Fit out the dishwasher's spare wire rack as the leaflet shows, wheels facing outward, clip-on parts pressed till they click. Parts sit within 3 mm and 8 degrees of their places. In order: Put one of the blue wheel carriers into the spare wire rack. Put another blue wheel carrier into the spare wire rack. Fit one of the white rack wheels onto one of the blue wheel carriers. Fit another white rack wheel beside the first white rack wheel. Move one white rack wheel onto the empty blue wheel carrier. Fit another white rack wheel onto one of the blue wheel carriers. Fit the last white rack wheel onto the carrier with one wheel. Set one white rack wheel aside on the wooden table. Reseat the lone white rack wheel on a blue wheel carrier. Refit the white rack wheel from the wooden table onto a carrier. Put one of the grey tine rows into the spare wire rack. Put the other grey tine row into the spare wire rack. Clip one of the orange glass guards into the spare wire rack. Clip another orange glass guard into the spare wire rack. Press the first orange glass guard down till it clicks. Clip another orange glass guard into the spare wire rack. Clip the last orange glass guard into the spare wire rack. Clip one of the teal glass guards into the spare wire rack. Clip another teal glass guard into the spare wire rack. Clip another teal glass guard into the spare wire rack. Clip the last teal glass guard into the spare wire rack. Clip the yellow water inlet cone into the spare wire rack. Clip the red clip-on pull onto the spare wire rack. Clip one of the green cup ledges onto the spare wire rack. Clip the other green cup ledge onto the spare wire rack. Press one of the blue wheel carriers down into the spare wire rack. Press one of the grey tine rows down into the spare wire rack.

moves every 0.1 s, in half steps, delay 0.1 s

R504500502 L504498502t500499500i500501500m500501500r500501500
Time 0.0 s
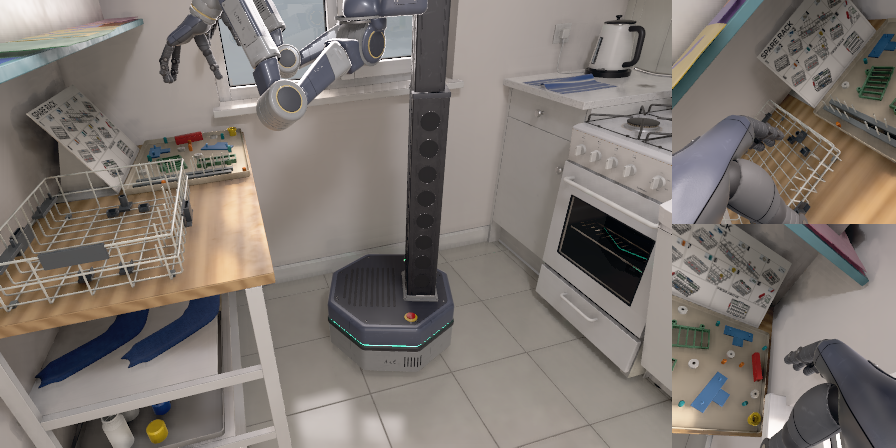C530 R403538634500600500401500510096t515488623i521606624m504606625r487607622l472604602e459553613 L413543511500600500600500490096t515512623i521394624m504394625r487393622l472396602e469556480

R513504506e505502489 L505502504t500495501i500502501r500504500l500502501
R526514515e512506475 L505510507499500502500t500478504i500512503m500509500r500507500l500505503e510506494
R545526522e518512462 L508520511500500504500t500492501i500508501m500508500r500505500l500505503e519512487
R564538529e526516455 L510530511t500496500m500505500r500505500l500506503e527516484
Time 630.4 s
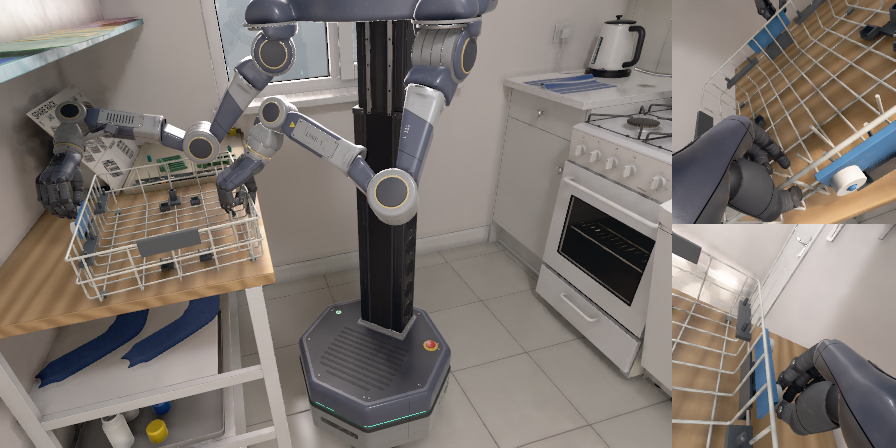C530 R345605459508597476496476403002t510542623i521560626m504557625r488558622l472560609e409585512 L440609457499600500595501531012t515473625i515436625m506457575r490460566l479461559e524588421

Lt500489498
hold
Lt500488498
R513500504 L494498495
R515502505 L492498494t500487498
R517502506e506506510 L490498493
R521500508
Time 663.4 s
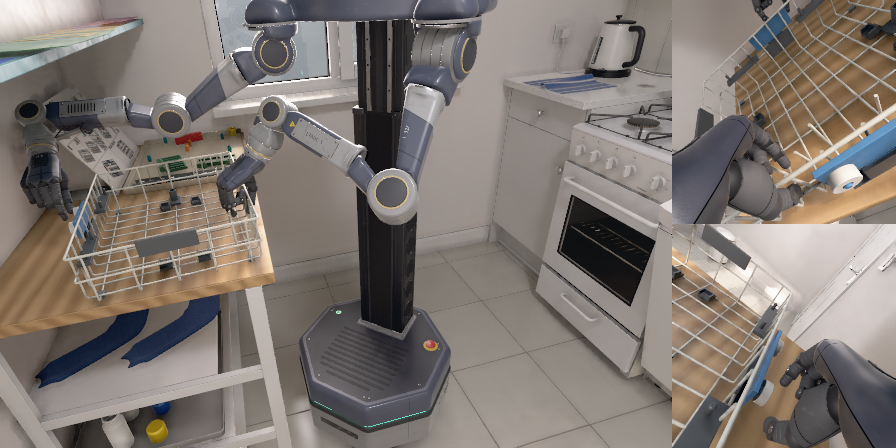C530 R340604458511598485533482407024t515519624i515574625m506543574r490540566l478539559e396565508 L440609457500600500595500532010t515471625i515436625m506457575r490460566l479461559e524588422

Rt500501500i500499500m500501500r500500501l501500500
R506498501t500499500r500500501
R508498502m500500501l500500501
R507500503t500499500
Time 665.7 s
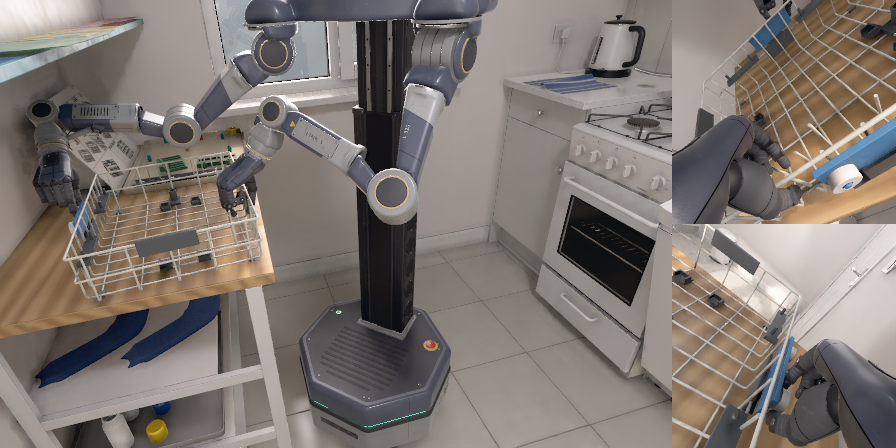C530 R345605460511598485533482407013t515527625i515567626m506543574r490541566l479539560e400573510 L440609458500600500595500532010t515471625i515436625m506457575r490460566l479461559e524588422

R504498500t501508498i501490498m500500498r500500498l500500499
Rt501513497i502486496m500500497r500500497l501500497
Rm500500497r500500497
Rt501513497m500500497r500500497l501501497
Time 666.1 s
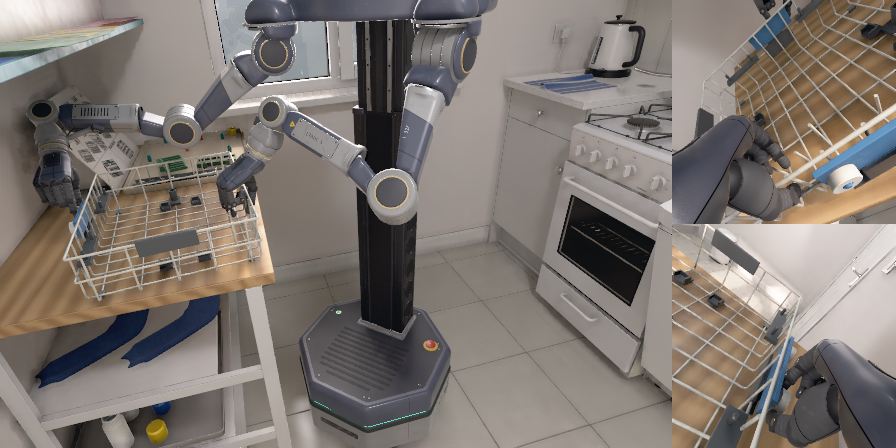C530 R346605460511598485533482407012t515527624i515565625m506544572r490540564l479539558e400573510 L440609457500600500595500532009t515470624i515436625m506457575r490460566l479461559e524588422

Rm500500497r500500497
Rm500500497r500500497l500500498
Rm500500497r500500497l500500498
hold
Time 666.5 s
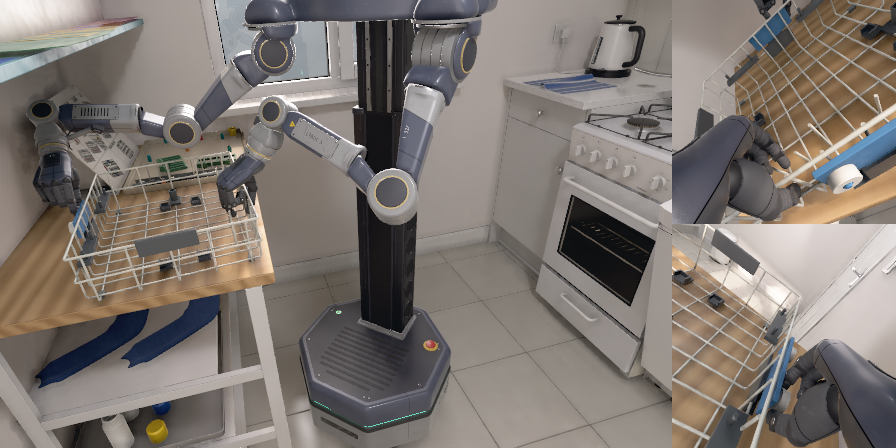C530 R346605460511598485533482407012t515527624i516565625m506544569r490540561l479540555e400573510 L440609457500600500595500532009t515470624i515436625m506457575r490460566l479461559e524588422

Rm500500497r500501497l500501498
hold
Rm500500497
Rm500501498r499501499l500501499 Lt499500500
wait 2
R500498500m500500499r500502499
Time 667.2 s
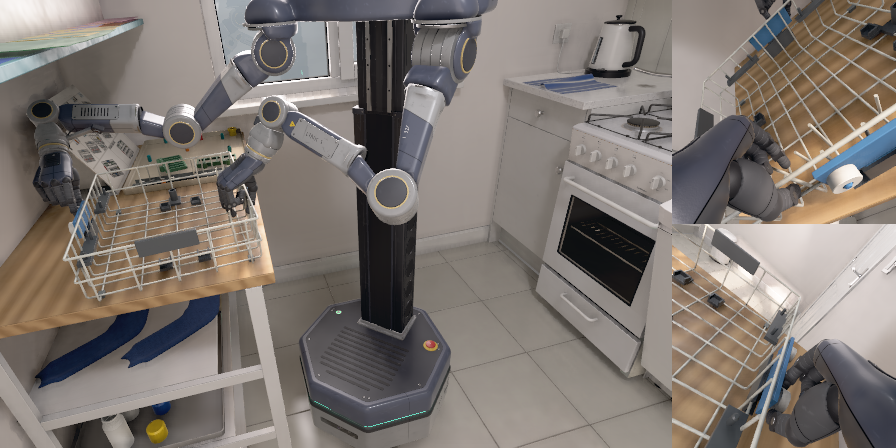C530 R346605460511598485533482407012t515527624i516565625m506545563r490541557l478541551e400573510 L440609457500600500595500532010t515471624i515436625m506457575r490460566l479461559e524588422

R498498499
R496498498
R495498497
R492498498 Lt501500500
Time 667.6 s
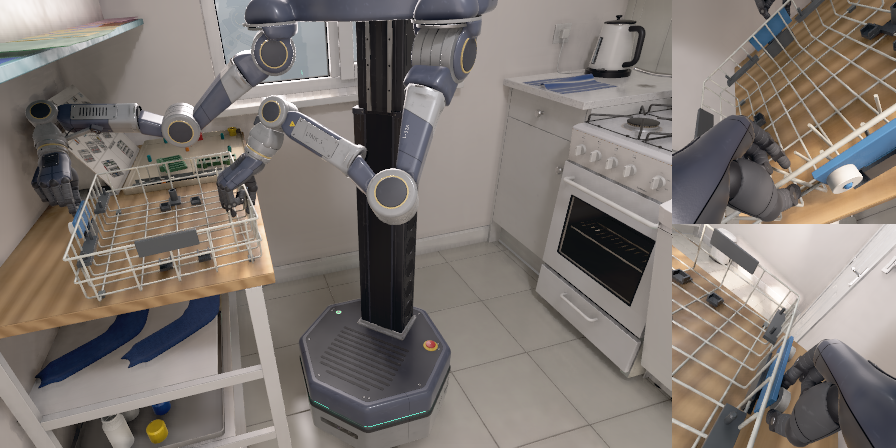C530 R345605460511598485533482407012t515528624i516565625m506545562r490543556l478542551e399572510 L440609457500600500595500532010t515471624i515436625m506457575r490460566l479461559e524588422

R490498497
R489498495
R488498492
R488498492
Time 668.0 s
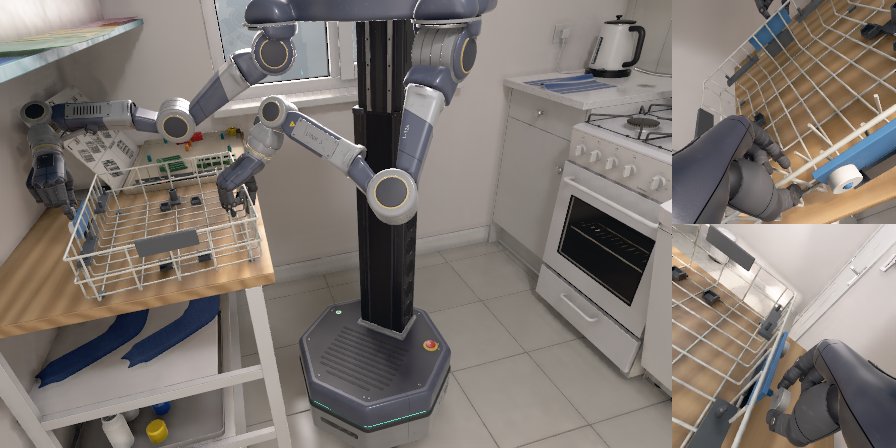C530 R342605459511598485533482407012t515528624i516565625m506545562r490543556l478542551e397568509 L440609457500600500595500532010t515471624i515436625m506457575r490460566l479461559e524588422

R491496496
R494496499
R496498500 Lt500499500
hold
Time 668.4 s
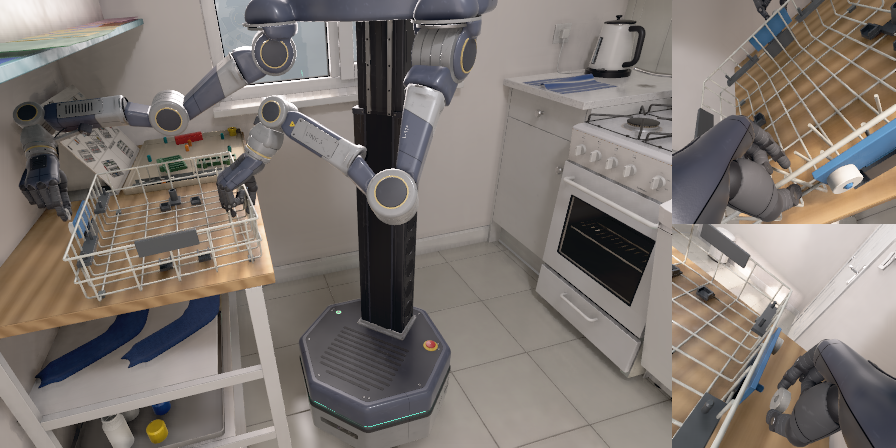C530 R339605457511598485533482407012t515527624i516565625m506545562r490543556l478542551e395563507 L440609457500600500595500532010t515471624i515436625m506457575r490460566l479461559e524588422

hold
Lt499499500
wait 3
R504496500
Lt500498500
hold
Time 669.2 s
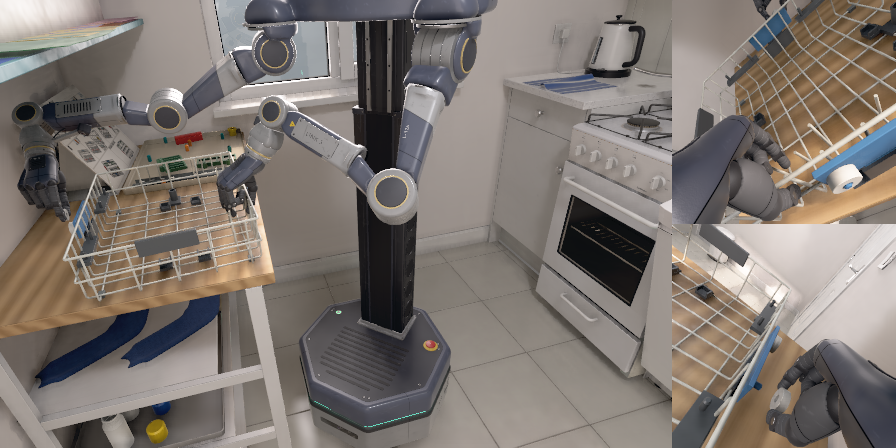C530 R339605457511598485533482407012t515527624i516565625m506545562r490543556l478542551e394562507 L440609458500600500595500532010t515471624i515436625m506457575r490460566l479461559e524588422

hold
R500490500500512500500
R497482501500526500500
R496482500499532502500
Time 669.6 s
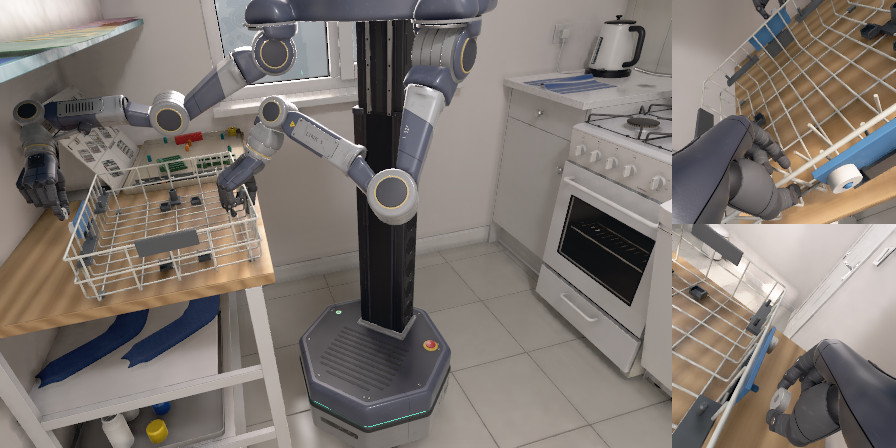C530 R338603457510598485527483405012t515527624i516565625m506545562r490543556l478542551e395563507 L440609457500600500595500532010t515471625i515436625m506457575r490460566l479461559e524588422

R493484497499532502500
R489484495499532502500
R487484496499532502500e513524511 Lt501499500
R487486496500532500500
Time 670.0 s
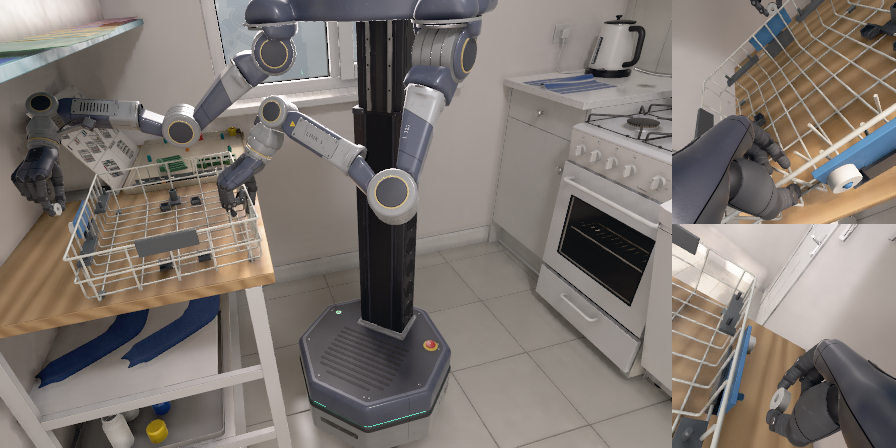C530 R336600456505598482503482402012t515528624i516565625m506545562r490543556l478542551e400572509 L440609458500600500595500532009t515470625i515436625m506457575r490460566l479461559e524588422

R487486494500532500500
R486486493501534503500
R486488493501534503500
R487488494499532502500
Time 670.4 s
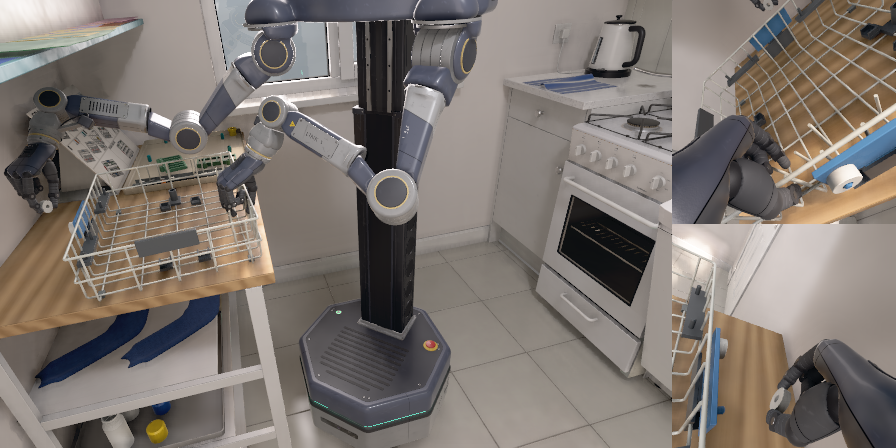C530 R332598455500598482479483404012t515528624i516565625m506545562r490543556l478542551e402577511 L440609457500600500595500532010t515471625i515436625m506457575r490460566l479461559e524588422

R487486494499532502500
R487488494501534503500 Lt500499499
R488490492501534503500
R488492492500534500500
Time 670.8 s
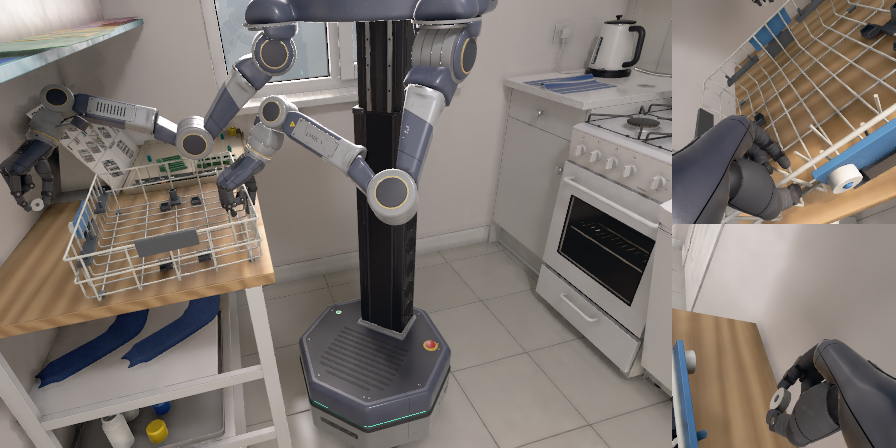C530 R328595453494598483455482412012t515528624i516565625m506545562r490543556l478542551e405581510 L440609457500600500595500532010t515471624i515436625m506457575r490460566l479461559e524588422

R487492494502534501500
R489492495501534503500 Lt499499500
R493492497501534503500
R495492497502534501500
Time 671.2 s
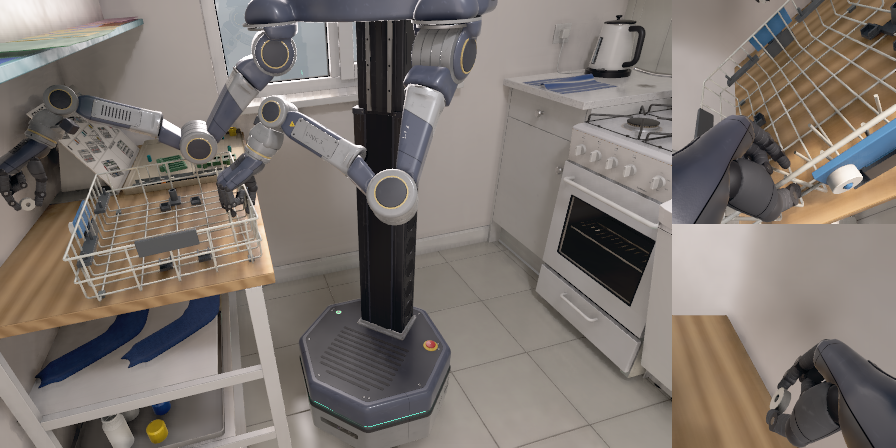C530 R325594452490598486434483427012t515528624i516565625m506545562r490543556l478542551e408583508 L440609457500600500595500532009t515470624i515436625m506457575r490460566l479461559e523588422

R495490497502534501500
R495494496501534503500
R496496498501536503500
R499496497502534501500
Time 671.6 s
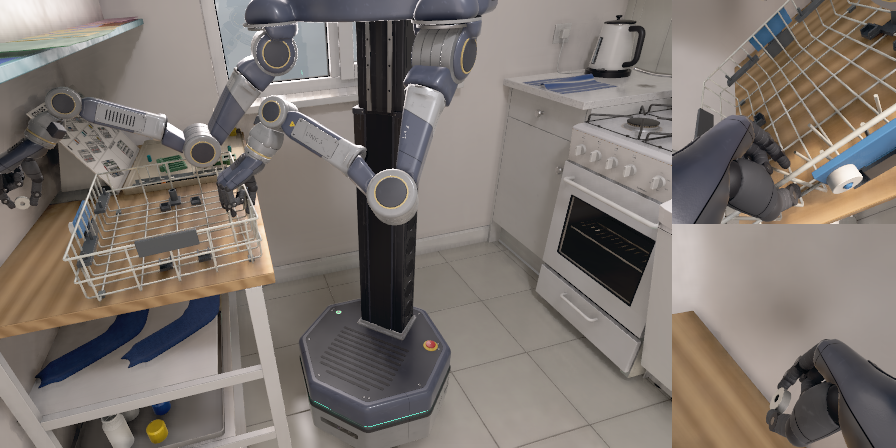C530 R323593451486598490418482446012t515528624i516565625m506545562r490543556l478542551e410585505 L440609457500600500595500532009t515470624i515436625m506457575r490460566l479461559e523588422

R499494497500534500500
R501494498500536500500 Lt500500501
R504496500502536501500
R506498501502534501500
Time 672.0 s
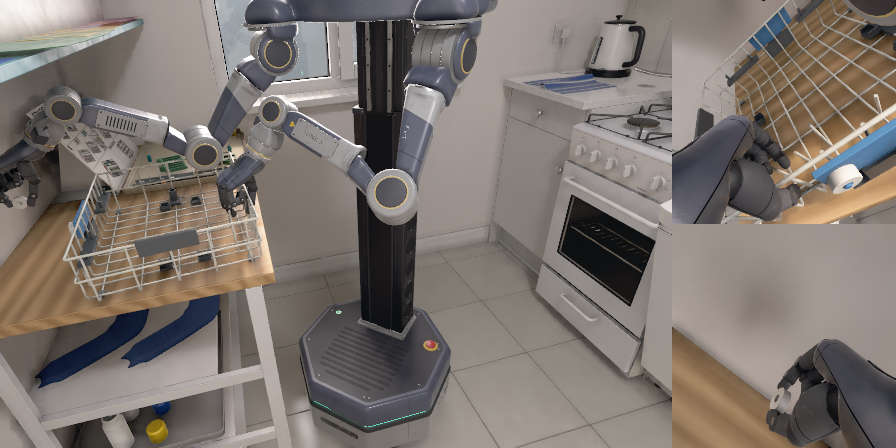C530 R322593451484598494406483470012t515528624i516565625m506545562r490543556l478542551e411585501 L440609457500600500595500532010t515471625i515436625m506457575r490460566l479461559e523588422

R507500499502534501500
R508500502502534501500 Lt501498499
R510500503502534501500
R513502502503536499500e497490483
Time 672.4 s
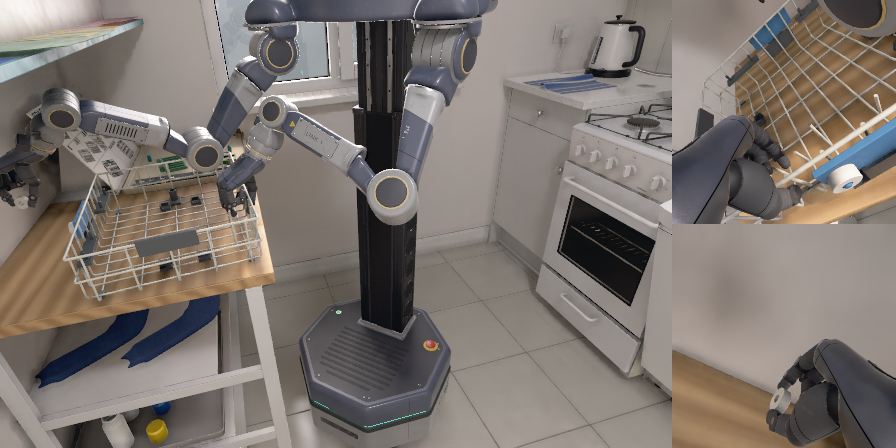C530 R323593452482598500402482495012t515527624i516565625m506545562r490543556l478542551e412585497 L440609457500600500595500532010t515471625i515436625m506457575r490460566l479461559e523588422

R514502502503536499500
R516502503502534501500t502513496i501489497
R517502506502534501500
R519504507503534499500
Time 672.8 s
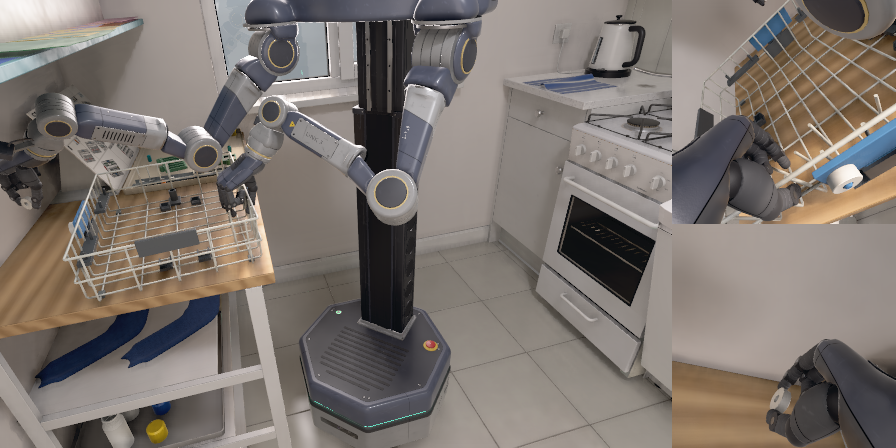C530 R326594452483598505404482521012t516528624i515565625m507545562r490543556l478542551e412583493 L440609457500600500595500532010t515471624i515436625m506457575r490460566l479461559e523588422

R519504507501534498500
R520504505501534498500
R520504505502534501500
R522506506502534501500 Lt500499500
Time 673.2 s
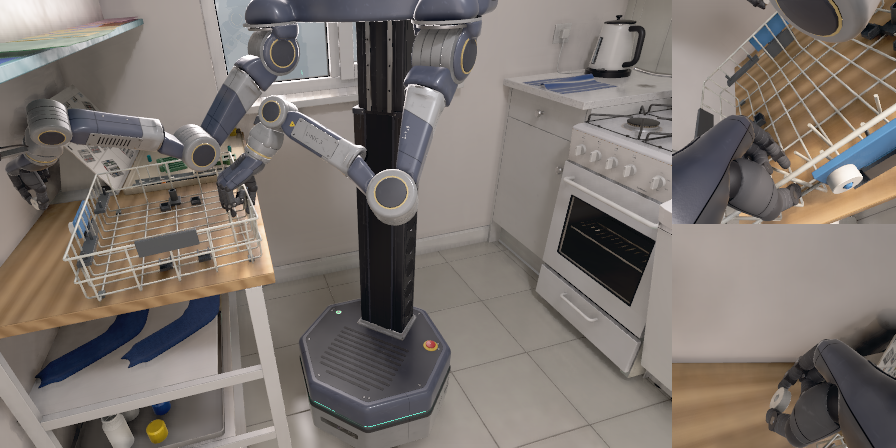C530 R330595454486598510412483545012t516528624i515565625m507545562r490543556l478542551e412580489 L440609457500600500595500532010t515471624i515436625m506457575r490460566l479461559e523588422

R523506507501532498500
R522506509501532498500
R521508508501534498500
R522508506501534498500
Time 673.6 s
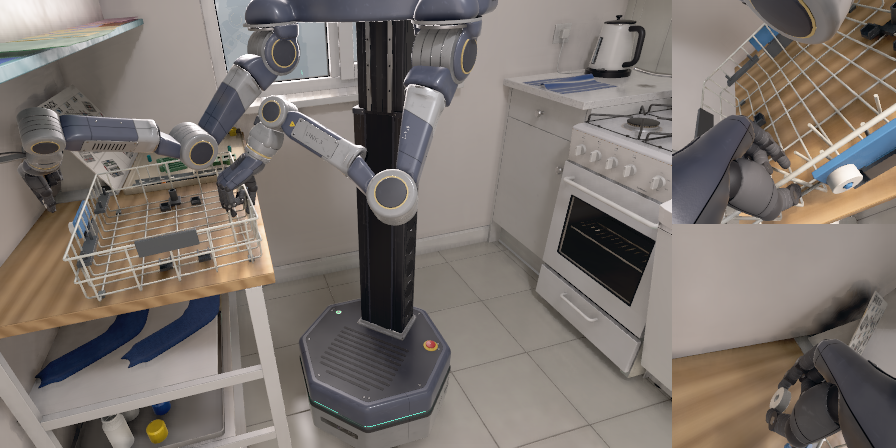C530 R334597455489598514426483565012t516528624i515565625m507545562r490543556l478542551e412578484 L440609457500600500595500532010t515471624i515436625m506457575r490460566l479461559e523588422

R520508505503530499500
R513504504502518501500
R505500503500506500500t500512497i502488497
hold
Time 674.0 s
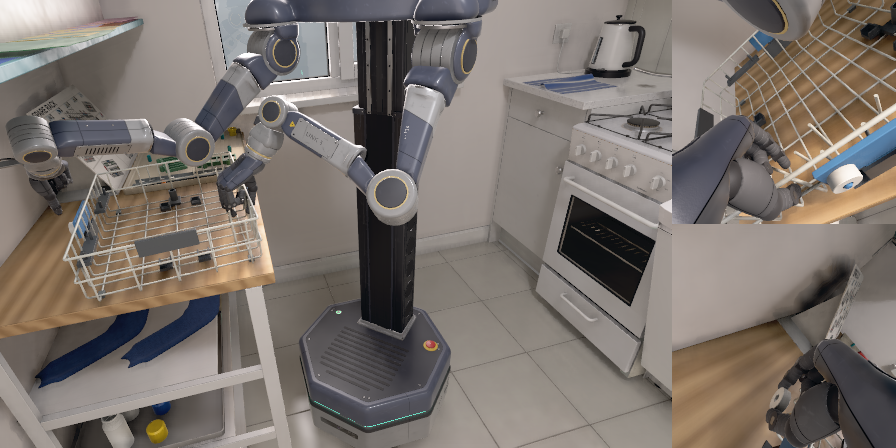C530 R337599456492598517439482577012t516528624i515565625m507545562r490543556l478542551e412574480 L440609457500600500595500532010t515471624i515436625m506457575r490460566l479461559e523588422

hold
Lt499499499
hold
Lt499499500
R502498501
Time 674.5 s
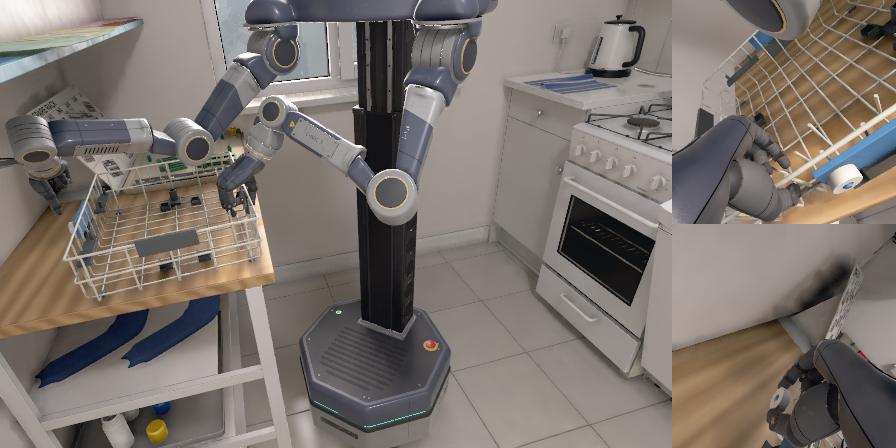C530 R337599456493598517439482577012t515528624i515565625m507545562r490543556l478542551e412574480 L440609457500600500595500532010t514471624i515436625m506457575r490460566l479461559e523588422

hold
Lt500499500
hold
R504498502500502500500 Lt501499500
R510502503500514500500
R517506506500526500500
R519510507500532500500
R517510506501532498500
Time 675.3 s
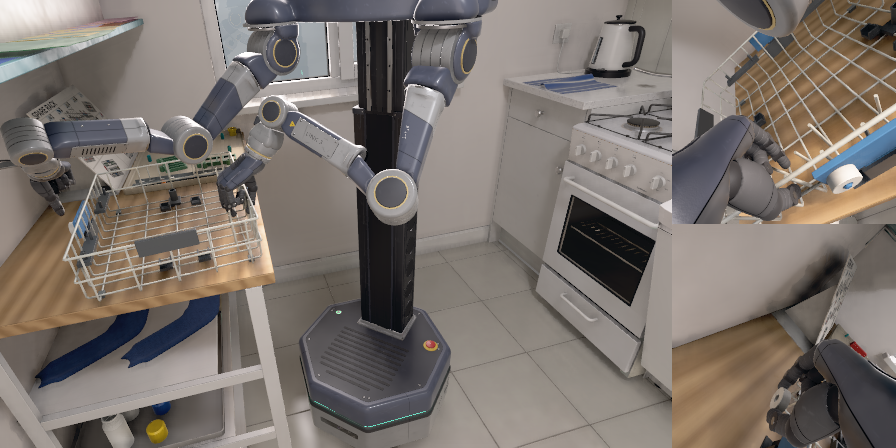C530 R338600457494598517447482583012t515528624i515565625m507545562r490543556l478542551e412572479 L440609457500600500595500532010t515471624i515436625m506457575r490460566l479461559e523588422

R515514505501532498500
R515514505500530500500
R511508505500518500500
hold
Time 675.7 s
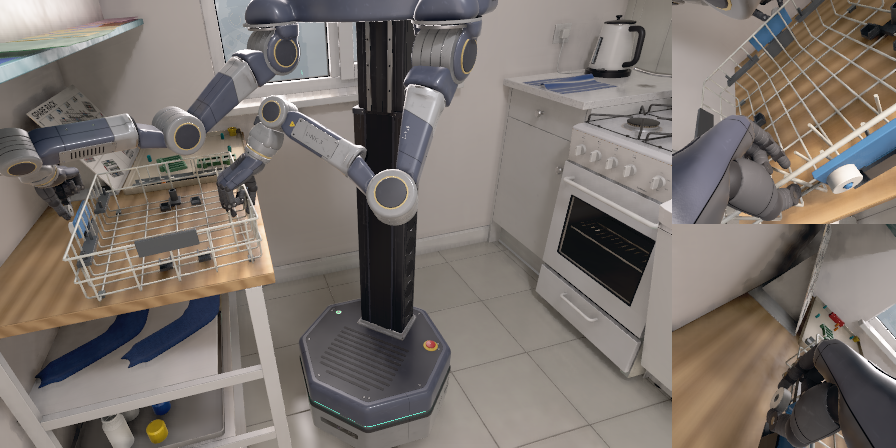C530 R341603458499598518468482593012t515528624i515565625m507545562r490543556l478542551e410565474 L440609457500600500595500532010t515471624i515436625m506457575r490460566l479461559e523588422

hold
hold
R502498501
hold
R506500501
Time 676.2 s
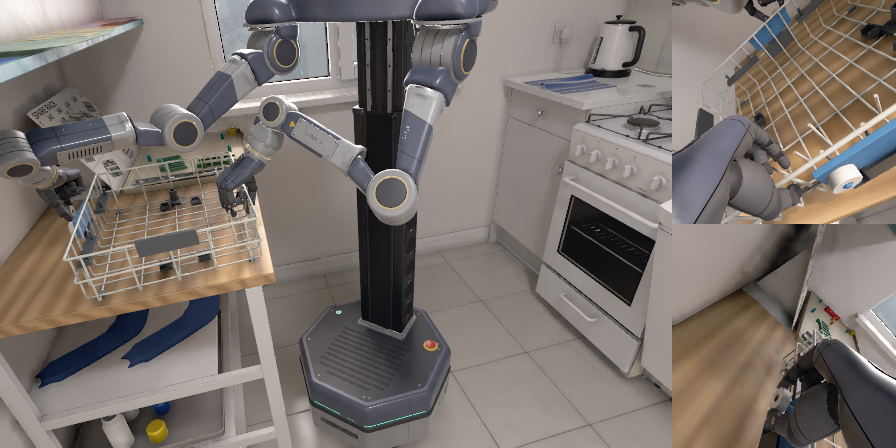C530 R342604458500598518470482594012t515528624i515565625m507545562r490543556l478542551e410564474 L440609457500600500595500532010t515471624i515436625m506457575r490460566l479461559e523588422

hold
R507500503
R507500503
hold
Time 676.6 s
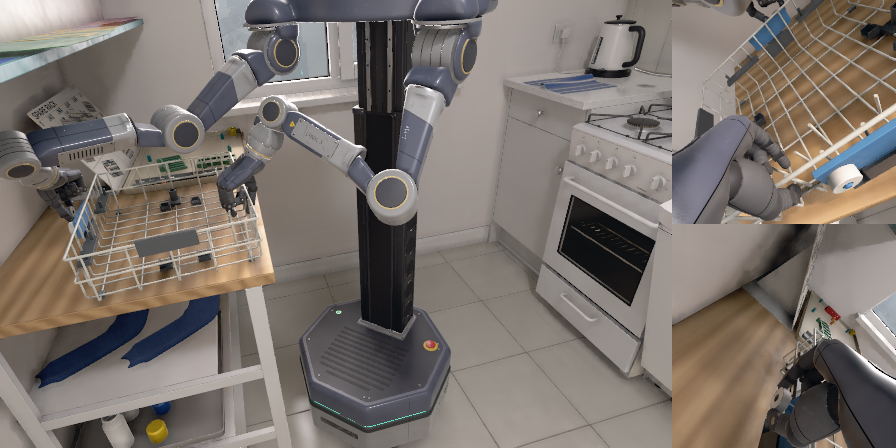C530 R342604458500598518470483594012t515528624i515565625m507545562r490543556l478542551e410565474 L440609457500600500595500532010t515471624i515436625m506457575r490460566l479461559e523588422

Lt500499499
hold
hold
R504498502
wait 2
Lt500500501
hold
R505498503
hold
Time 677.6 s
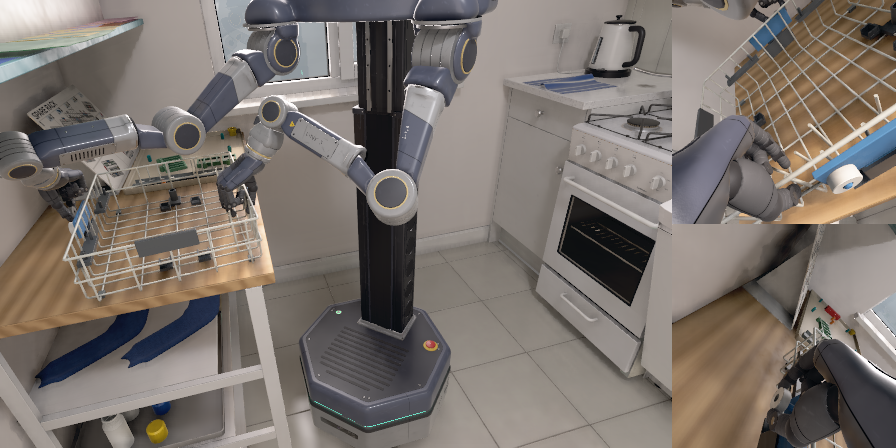C530 R343604458500598518470482594012t515528624i515565625m507545562r490543556l478542551e410565474 L440609457500600500595500532010t515471624i515436625m506457575r490460566l479461559e523588422

Lt500499500
hold
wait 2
R506498501
R508498502 Lt500498499
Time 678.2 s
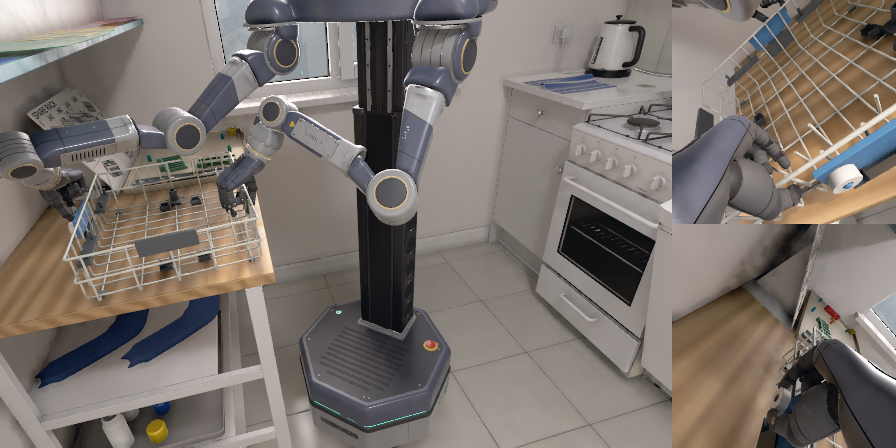C530 R343604458500598518470482594012t515528624i515565625m507545562r490543556l478542551e410566475 L440609457500600500595500532010t515471625i515436625m506457575r490460566l479461559e523588422

R507498503t500511497i502487496
R507498503
R509498504
hold
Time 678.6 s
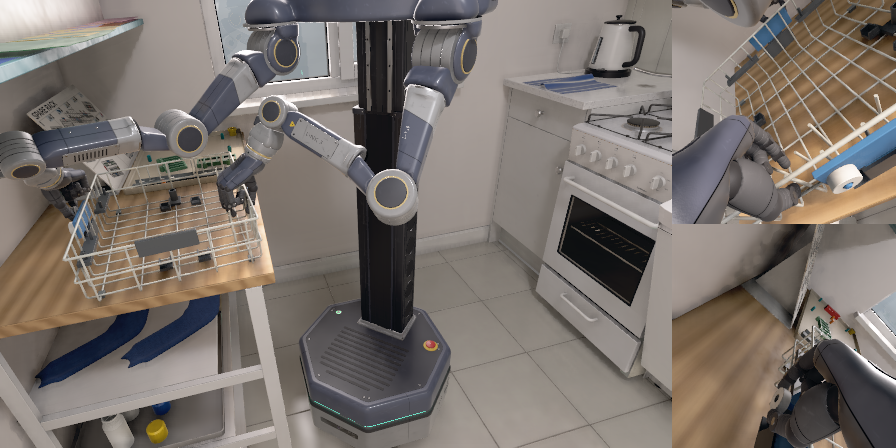C530 R344604459500598518470483594012t515528624i516565625m506545562r490543556l478542551e411567475 L440609457500600500595500532009t515470624i515436625m506457575r490460566l479461559e523588422

R508496502
hold
R508498502
hold
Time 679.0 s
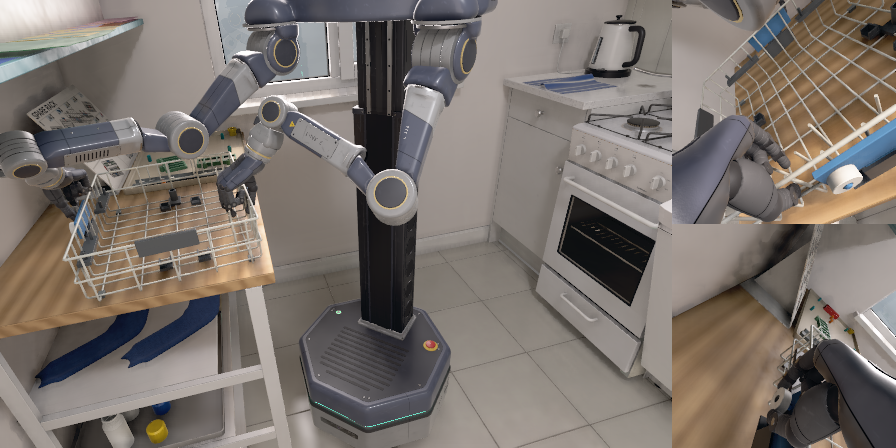C530 R345604459500598518470482594012t515528624i516565625m506545562r490543556l478542551e411568475 L440609457500600500595500532009t515470624i515436625m506457575r490460566l479461559e523588422

hold
hold
R504498502 Lt500500501
R506496505
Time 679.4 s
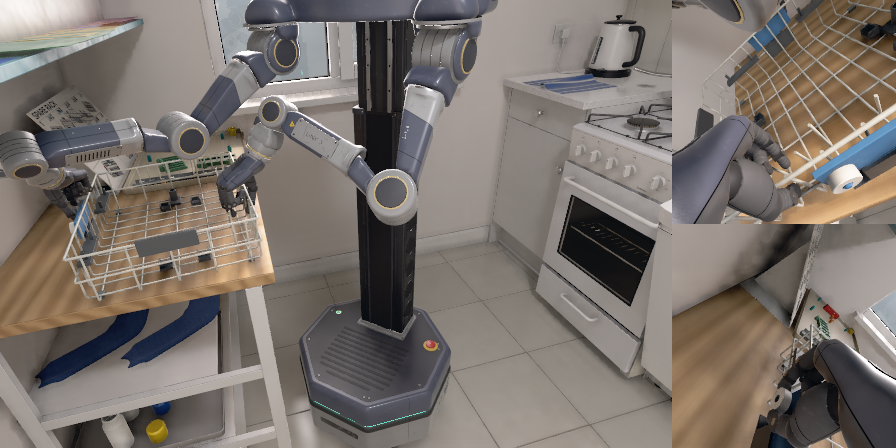C530 R345604459500598518470482594012t514528624i516565625m506545562r490543556l478542551e412568475 L440609457500600500595500532009t515470624i515436625m506457575r490460566l479461559e523588422

hold
R507498503
Rt502513497i501488497
R507498503
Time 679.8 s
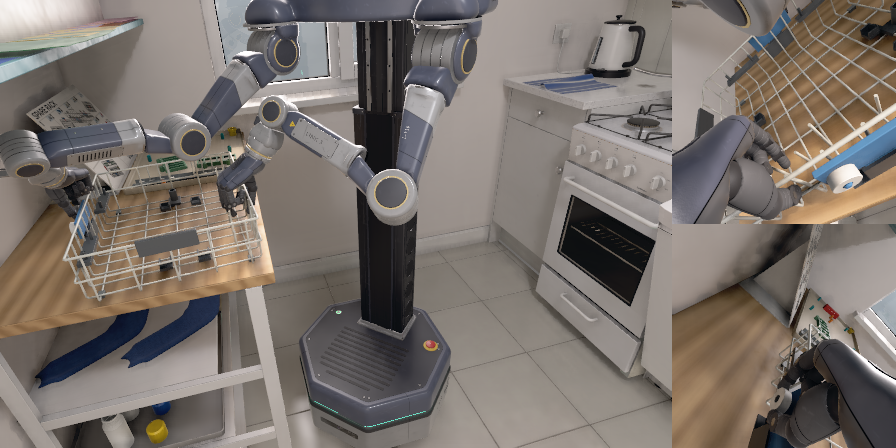C530 R346604459500598518470483594012t514528624i516565625m506545562r490543556l478542551e412570476 L440609457500600500595500532011t515472625i515436625m506457575r490460566l479461559e523588422

Lt500498499
hold
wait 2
R504498502
R505498503
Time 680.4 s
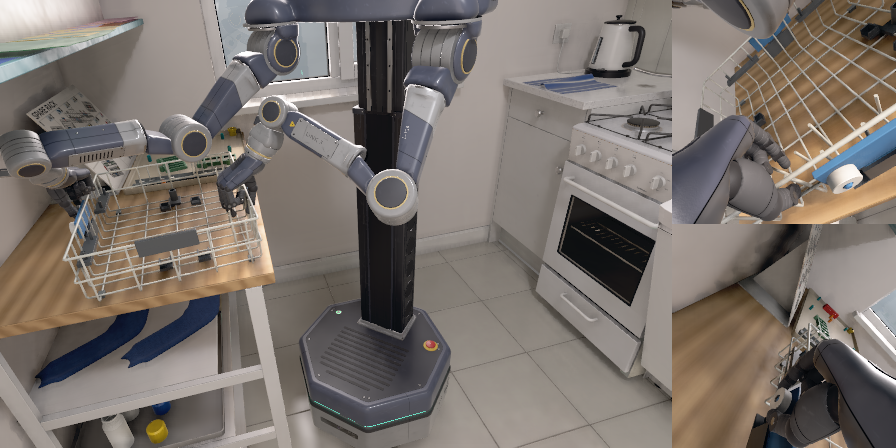C530 R346604460500598518470482594012t515528624i515565625m507545562r490543556l478542551e412570476 L440609457500600500595500532009t515471624i515436625m506457575r490460566l479461559e523588422

hold
R505498503
hold
hold
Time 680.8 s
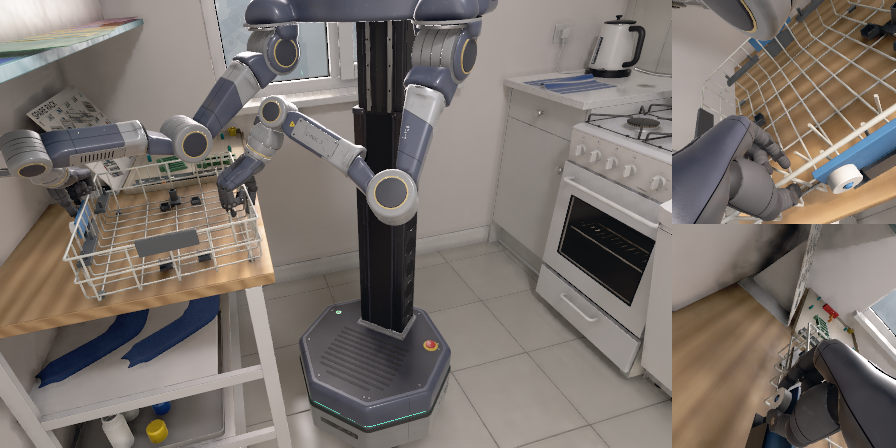C530 R346604460500598518470483594012t515528624i515565625m507545562r490543556l478542551e413571477 L440609457500600500595500532009t515470624i515436625m506457575r490460566l479461559e523588422

hold
R506498501
hold
R505498503
R505498503e507502495
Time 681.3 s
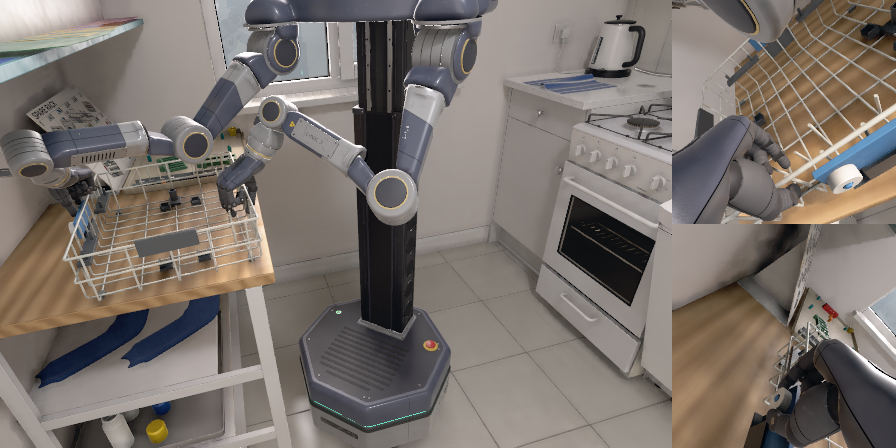C530 R347604460500598518470482594012t515528624i515565625m507545562r490543556l478542551e413571477 L440609457500600500595500532009t515471624i515436625m506457575r490460566l479461559e523588422

R505498503e508500493
Rt499512497 L502498501
hold
hold
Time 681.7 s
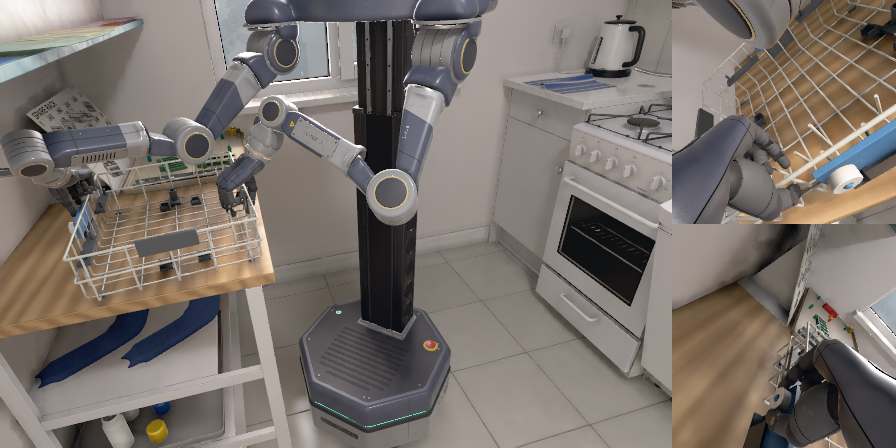C530 R347604460500598518470483594012t516528624i515565625m507545562r490543556l478542551e414572476 L440609457500600500595500532010t515471624i515436625m506457575r490460566l479461559e523588422

R507498503
L500498500
R510498503e508502493
Re509502491 L501498498
